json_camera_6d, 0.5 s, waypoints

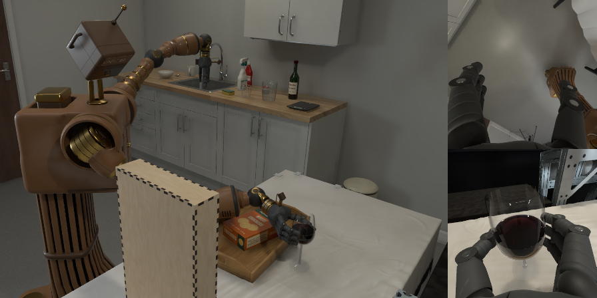R 271 291 1326, 63 45 -63, -76 21 -61, 73, tips 0 -50 145, 23 39 147, 0 41 147, -23 35 147. L -112 -389 2226, -3 93 36, 9 36 -93, 126, tips 0 76 145, 23 -74 147, 0 -74 147, -23 -74 147. Camera 1618, 3 -93 -36
{"right": {"position": [0.271, 0.291, 1.326], "rotation": [0.141, -0.866, -0.480, -0.764, 0.213, -0.609], "gripper": 0.073, "thumb": [0.000, -0.050, 0.145], "index": [0.023, 0.039, 0.147], "middle": [0.000, 0.041, 0.147], "ring": [-0.023, 0.035, 0.147]}, "left": {"position": [-0.112, -0.389, 2.226], "rotation": [0.996, -0.008, 0.092, 0.088, 0.362, -0.928], "gripper": 0.126, "thumb": [0.000, 0.076, 0.145], "index": [0.023, -0.074, 0.147], "middle": [0.000, -0.074, 0.147], "ring": [-0.023, -0.074, 0.147]}}

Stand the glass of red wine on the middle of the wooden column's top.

{"right": {"position": [0.239, 0.210, 1.262], "rotation": [0.117, -0.862, -0.493, -0.851, 0.168, -0.498], "gripper": 0.059, "thumb": [0.000, -0.033, 0.144], "index": [0.023, 0.027, 0.146], "middle": [0.000, 0.029, 0.146], "ring": [-0.023, 0.029, 0.146]}, "left": {"position": [-0.112, -0.389, 2.226], "rotation": [0.996, -0.008, 0.091, 0.088, 0.362, -0.928], "gripper": 0.126, "thumb": [0.000, 0.076, 0.145], "index": [0.023, -0.074, 0.147], "middle": [0.000, -0.074, 0.147], "ring": [-0.023, -0.074, 0.147]}}
